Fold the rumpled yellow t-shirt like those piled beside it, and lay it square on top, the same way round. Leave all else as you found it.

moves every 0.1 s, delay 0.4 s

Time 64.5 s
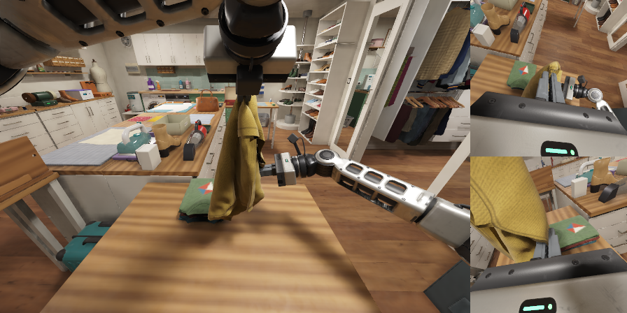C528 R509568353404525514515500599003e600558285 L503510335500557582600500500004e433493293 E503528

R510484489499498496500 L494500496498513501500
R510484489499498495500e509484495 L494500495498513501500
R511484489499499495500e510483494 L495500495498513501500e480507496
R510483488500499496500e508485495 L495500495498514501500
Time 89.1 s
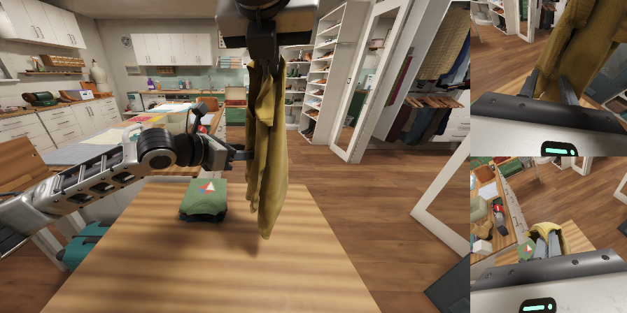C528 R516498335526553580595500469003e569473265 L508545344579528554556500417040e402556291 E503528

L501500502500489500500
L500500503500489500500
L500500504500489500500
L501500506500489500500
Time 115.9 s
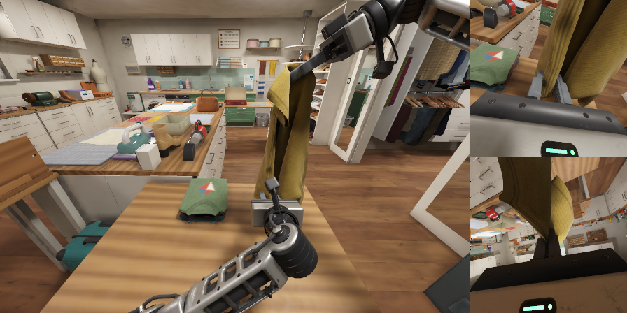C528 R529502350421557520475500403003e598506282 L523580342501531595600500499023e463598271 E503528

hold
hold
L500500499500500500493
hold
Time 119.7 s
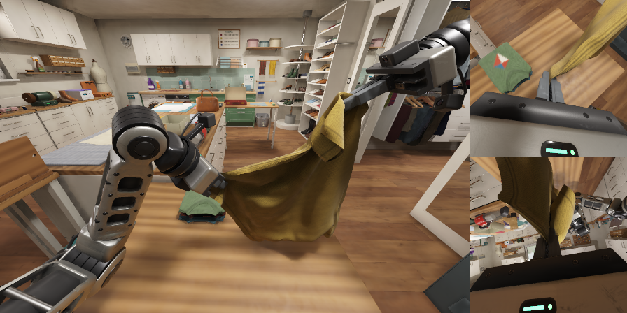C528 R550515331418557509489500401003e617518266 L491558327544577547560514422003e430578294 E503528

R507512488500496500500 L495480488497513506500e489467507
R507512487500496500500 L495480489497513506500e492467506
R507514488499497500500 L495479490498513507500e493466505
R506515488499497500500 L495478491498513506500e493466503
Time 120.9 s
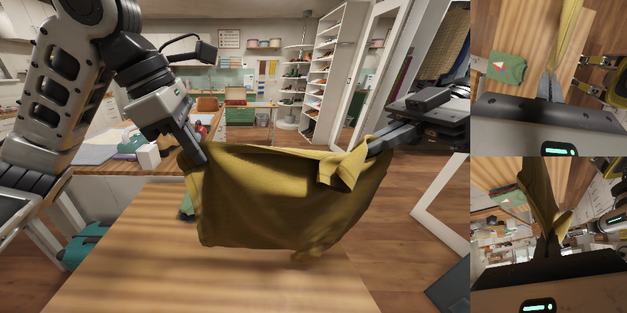C528 R558532317418557498502500400003e625527254 L484534313536592514508512401003e416537302 E503528

hold
hold
hold
hold
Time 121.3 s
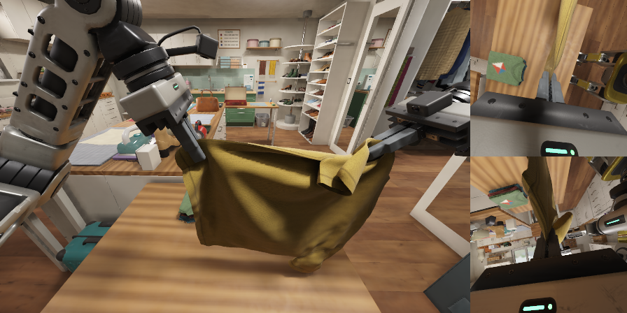C528 R559533316418557498503500400003e625527254 L484533313536593512505511401003e416536302 E503528

hold
hold
hold
hold
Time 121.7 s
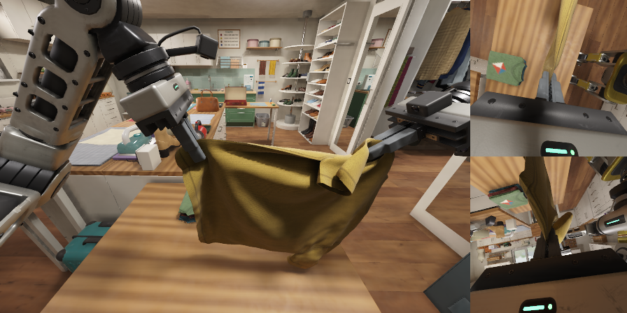C528 R559533316418557498503500400003e625527254 L484533313536593512505511401003e416536302 E503528

hold
hold
hold
hold
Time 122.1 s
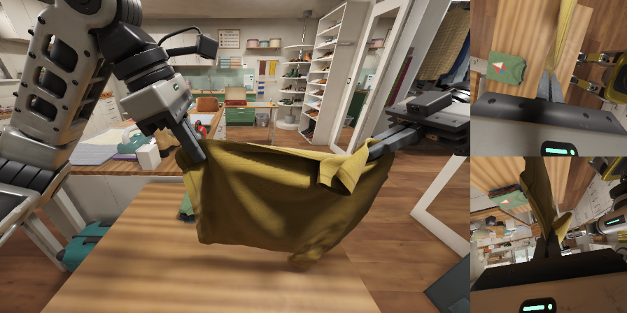C528 R559533316418557498503500400003e625527254 L484533313536593512505511401003e416536302 E503528

hold
hold
hold
hold
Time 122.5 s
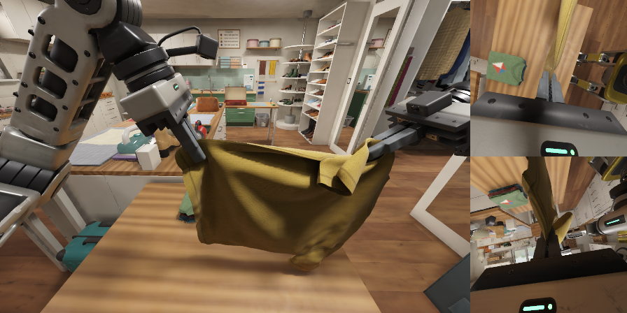C528 R559533316418557498503500400003e625527254 L484533313536593512505511401003e416536302 E503528

hold
hold
hold
hold
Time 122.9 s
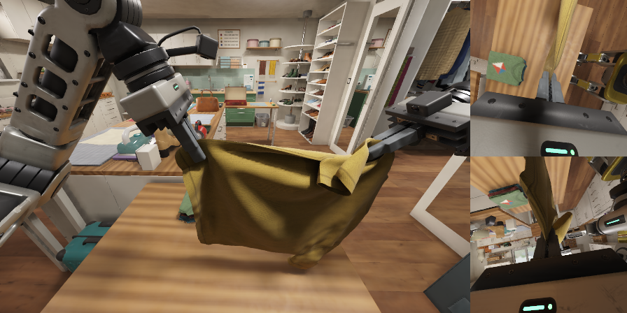C528 R559533316418557498503500400003e625527254 L484533313536593512505511401003e416536302 E503528

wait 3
R500500494 L500500495500501499500e495499498
R500499488 L499500490499501498500e491497496
R500498481 L497499484498501496500e484498493
R499497475 L497499479497502494500e479498490
R499498471500501500500 L497500475496503493500e478497488
R499499469 L497500472495503493500e477499487
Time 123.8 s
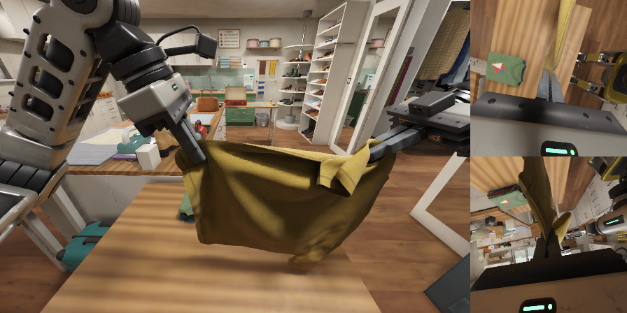C528 R559533314418557498503500400003e625527253 L484533311537592512504511401003e415535301 E503528

R498499469 L498501472495503492500e479499486
R498499469500500500500 L499502474495503492500e483503488
R499501469 L499504477495503495500
R500504470 L499506478495502498500
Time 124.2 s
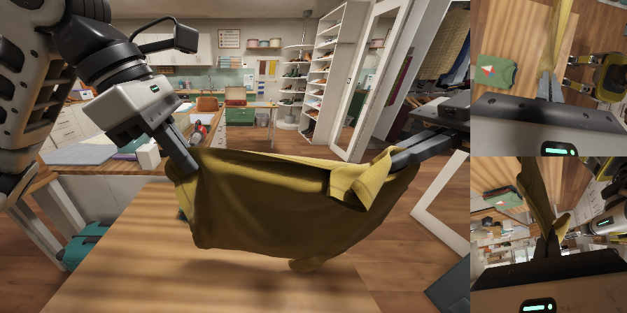C528 R558531303418557499502500400003e628529245 L483533302545589507502506400003e407534297 E503528

R500511469499500500500 L500510478496501500500
R499517468 L500514478496501502500
R500522470500501500500 L500517480496502503500
R500525474 L501519483496502503500
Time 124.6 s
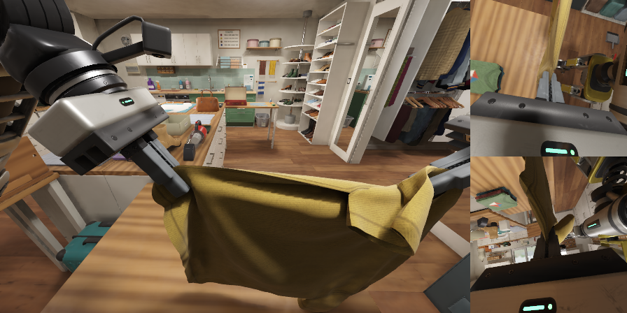C528 R558532290418557499501500400003e630533233 L483535291553585499499500400003e400536292 E503528

R500526482e494513474 L501521488496501503500
R501527490e495511482 L501523493497501504500
R501528500 L500525498498500505500
R501529508 L500526501499499505500
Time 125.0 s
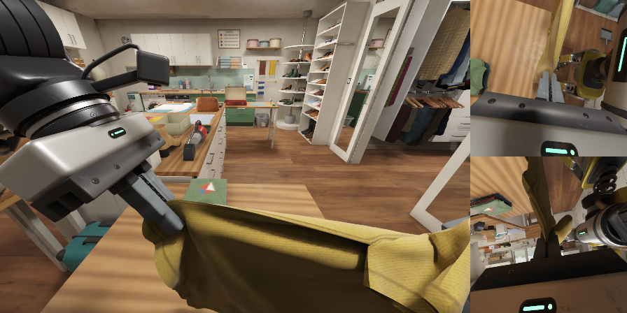C528 R558540277418557501499500400003e630539219 L483541282550586493497494400003e398538291 E503528

R500530514 L499528502500499506500
R500530519 L499529503500499506500
R501527522 L500528503500498506500
R501523523500501499500 L501525505501498506500
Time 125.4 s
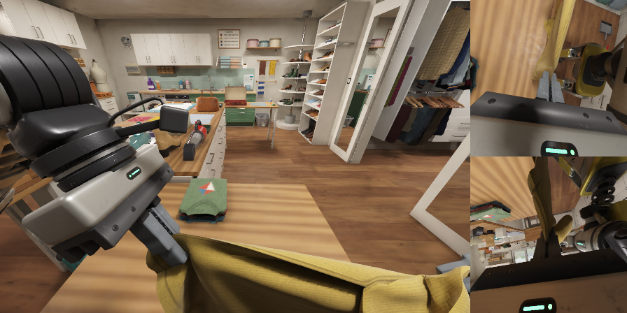C528 R558552274418557500500500400003e628543210 L483551279545589490497490401003e398542291 E503528

R501520524 L501521508502498505500
R500518526500502500500 L499519512502498505500
R500516528 L498518516502498505500
R500515530 L499517519502498505500
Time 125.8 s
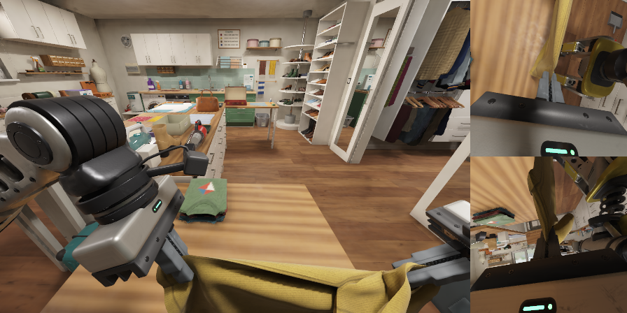C528 R558564282418557500500500400003e629540214 L483564281537592490501489401003e399547291 E503528

R499514531500501499500 L499515522502498506500
R499514532 L500514523503498506500
R499514532501502500500 L500515523503497505500
R499514531 L500516523502497505500
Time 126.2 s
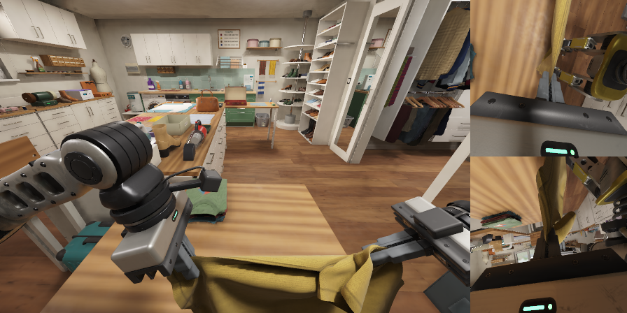C528 R558572294418557501498499400003e630538225 L483572286530595494504493400003e401550292 E503528

R499513530500502500500 L499515522502498504500
R500513529e495498526 L499515522502498504500
R501514529500502500500e494499526 L499515522501498504500
R501514529500502500500e493501525 L500515523500498503500
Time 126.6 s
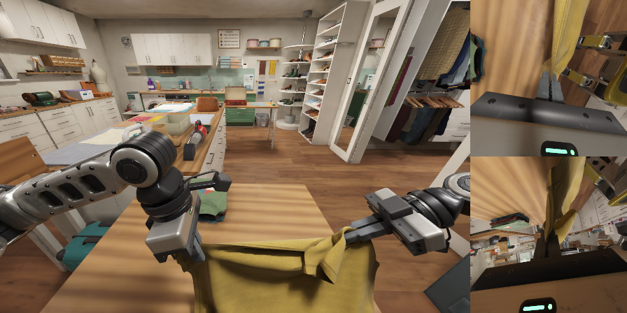C528 R557578308418557503497500400003e630537239 L483579296522598498508496400003e403551293 E503528

R501514529500502499500e491502525 L501515523501498503500
R500512530501502499500e490502525 L502514524501498503500
R500513531501503500500e488506525 L502513524501498503500
R500513531e488511524 L501513524501498503500e505501503
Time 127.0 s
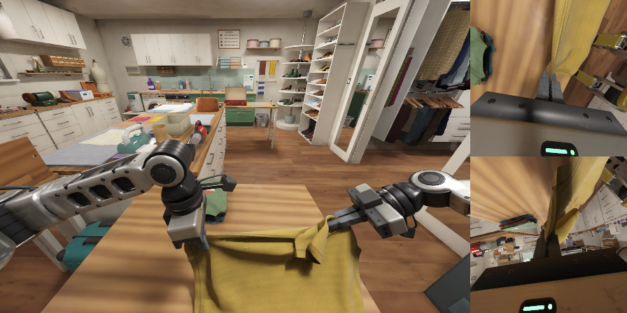C528 R557585321418557504494499400003e627537251 L482586306516599500511498401003e405553294 E503528

R500511528500502500500e488514521 L500511523501498503500
R500509524e489514516 L500509520501498503500
R501507518500502500500e492511511 L500507516
R500504513e494506507 L500505511500499501500
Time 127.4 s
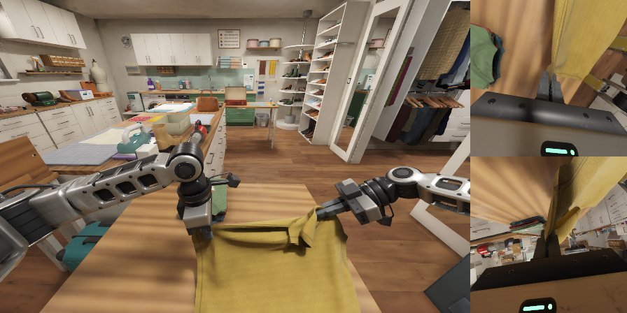C528 R557590334418557507491500400003e622538262 L483592317511599501514500401003e409555296 E503528

L500503505500499501500
R500500502
hold
hold
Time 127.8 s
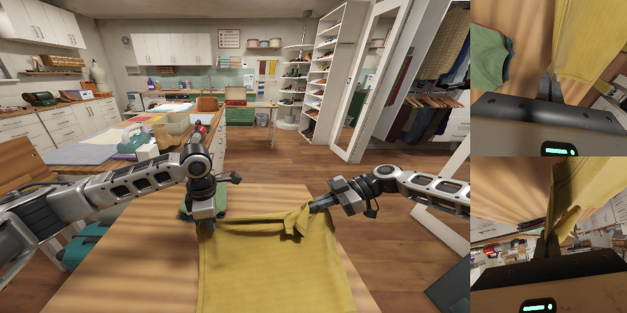C528 R557594343418557509489499401003e617543270 L483596325508600502516501401003e412554298 E503528

hold
E498506
E489527
E477558
E466584
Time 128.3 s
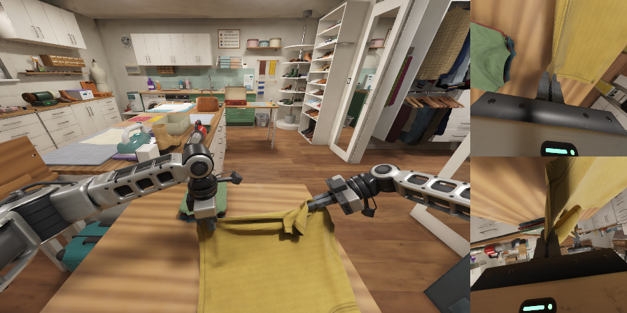C528 R557594344418557509489500401003e616544271 L483596325507600502516501401003e413555298 E503528

E462593
E468579
hold
hold
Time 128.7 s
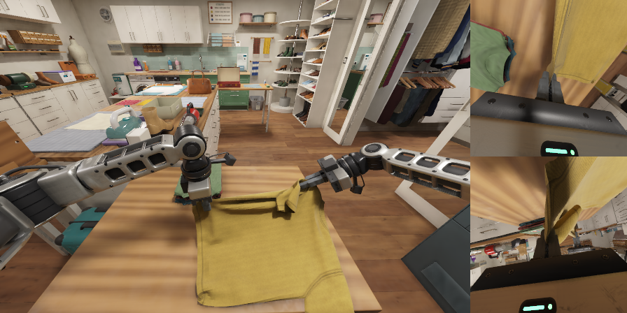C536 R550591348418557504495500400003e614541279 L477593325507600502522501402003e409552294 E500536

hold
hold
hold
hold
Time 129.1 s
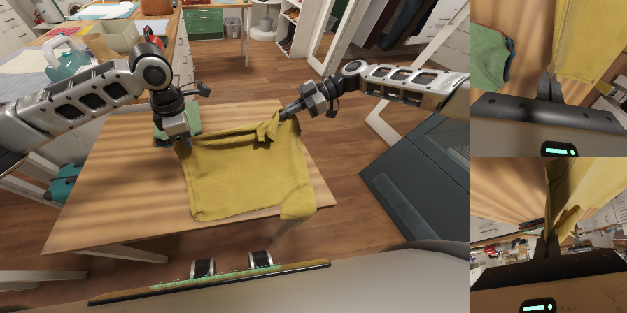C554 R535585357418557494507500400003e607535296 L465587325506600503534501406003e402546286 E492554

hold
R500501502502499500500 L500501502501500500500
R500502503504497500500 L500503504502500501500
R500503504506495499500 L499504505502500502500
R500504506507493499500 L498505506503501502500
R501505506509491499500 L497506507504501503500
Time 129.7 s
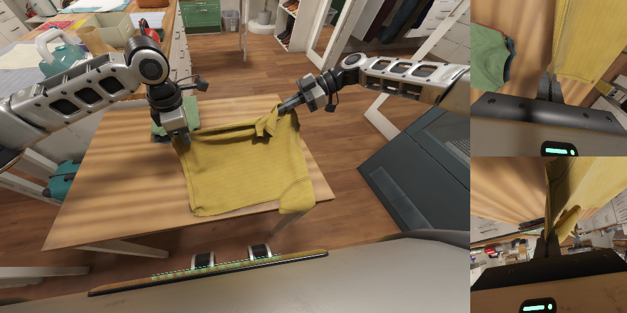C555 R534585358418557494508500400003e606535297 L465587325506600504534501406003e401545285 E492555

R501505506511490499500 L497508507505500503500
R501506506512490499500 L498508507505501503500
R500507506511491500500 L497508506505501503500
R500506504511491500500 L497508506505501503500
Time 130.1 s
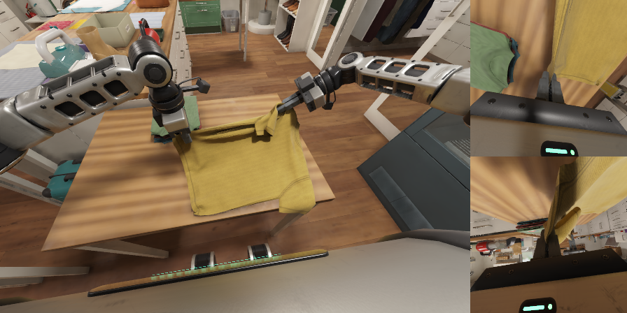C555 R534586360419558492517509402003e604536299 L464589328504600507533506406003e402546286 E492555

R501505504511490499500 L497508505505501503500
R502506503511490499500 L498507505505501503500
R502508502511490499500 L498507505505500503500
R502507502512490499500 L499508503504500503500
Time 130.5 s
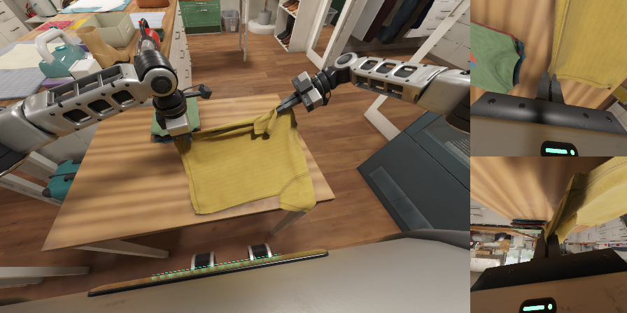C555 R534589362421560490531526408003e601538301 L463592331499599515532514406003e402546286 E492555

R501506502512490499500 L498508502505501503500
R502506501511490500500 L498508502507501503500
R502507499510489500500 L498507502508500503500
R501507498510489500500 L499507501508500503500
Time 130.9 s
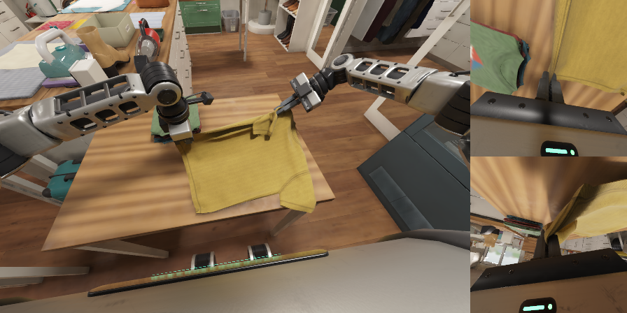C555 R535592363423563489544540420003e599540303 L462596333495598522530522407003e402548285 E492555

R501506498510489500500 L499507501508500503500
R502506498510489500500 L499507501509500503500
R502507497510489501500e499499500 L499507501509500503500
R502507496510489501500 L499506501509500503500
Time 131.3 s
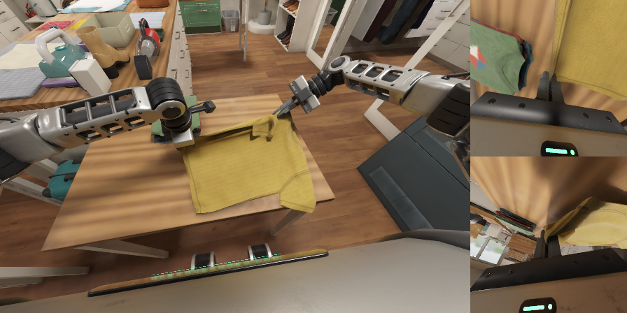C555 R535595363425565487556552436003e597541303 L462599334491595531528533410003e402549285 E492555

R502506496510489500500 L499506500508500502500
R502507495510489500500 L499506500508500502500
R502507495510489501500 L499506499509500503500
R503508495510489501500 L500506498509500503500
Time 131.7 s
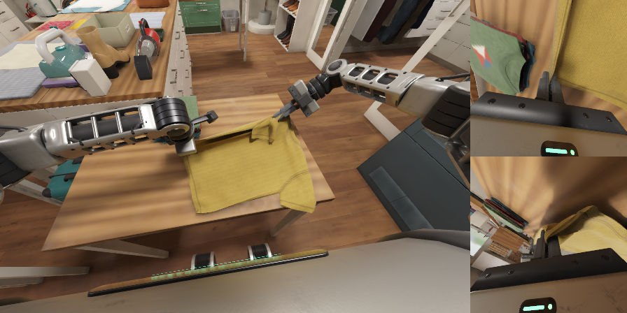C555 R536598362427566485565561455003e596542304 L461602334487589543526545415003e402551283 E492555

R503508495510489501500 L500506498509499503500
R503509493510489501500 L500506498508500503500
R503509492509489501500 L501505497508500503500
R503509491509489501500 L502505496508500502500e503504500
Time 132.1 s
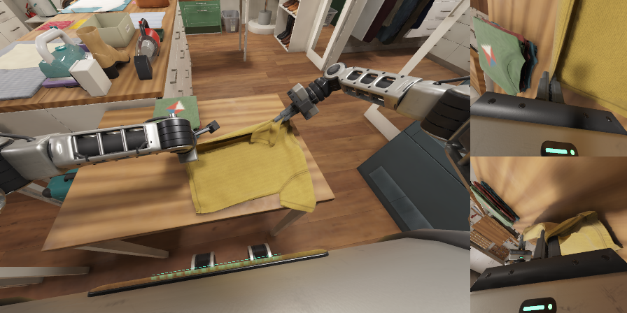C555 R537601360428568483570567476003e596543303 L461605334484582555524557421003e402554282 E492555

R503510490509488501500 L502506495508500502500
R503510491509489501500 L502505496508500502500
R502508492508491501500 L502504496507500502500
R501507493505494501500 L501503497505500502500
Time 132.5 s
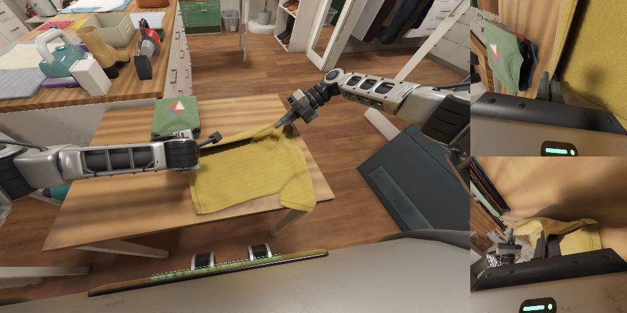C555 R538604357430569481571571498003e597545302 L461607333480574564522567429003e402557281 E492555

R501505495503496501500 L500502497503500501500
R500502498502497500500 L500501498
hold
hold
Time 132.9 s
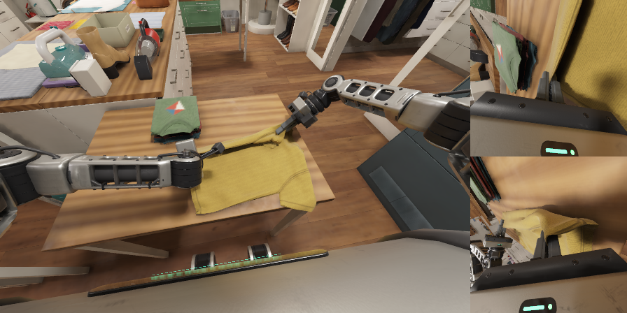C555 R539609353432570479568571517003e599547300 L462609331478566572520575437003e404560281 E492555

hold
hold
hold
hold
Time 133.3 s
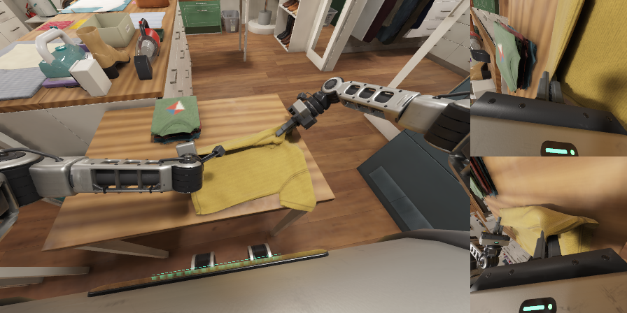C555 R539609352433571478568571521003e599548300 L462610330478565573520576438003e404561280 E492555

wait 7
R499495500 L500499500
R499490499 L500498500501499501500
R499485499500499500500 L499497500
R499481498500498500500 L499497499500498500500
R499478497500498500500 L499495499
R500478495500498500500e506488499 L501495499500498500500
R501482494500498500500 L501495499500498500500
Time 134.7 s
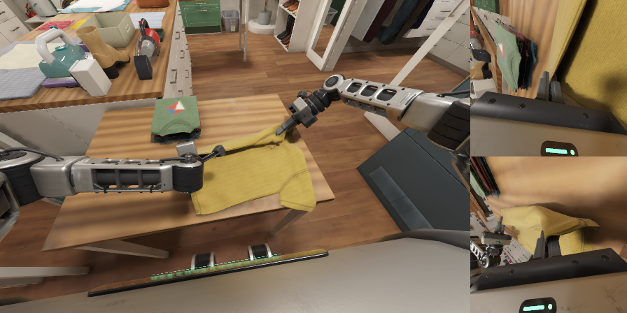C555 R539607352433571478568571521003e600547300 L462609330477564573519577439003e405561281 E492555

R501486494500498500500 L501496498500498500500
R501489492 L501496496
R503492489 L501496495500499500500
R505494484 L502495494
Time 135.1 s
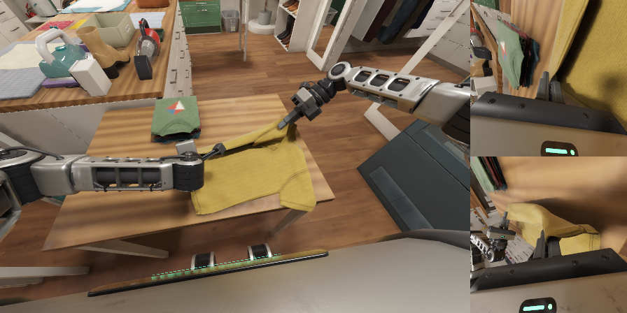C555 R538597350433571476567571523003e602543299 L462607330475564572521576439003e405560281 E492555

R506496481 L503496494
R506497480 L503496493
R506497482 L504497493
R505498486 L503498494
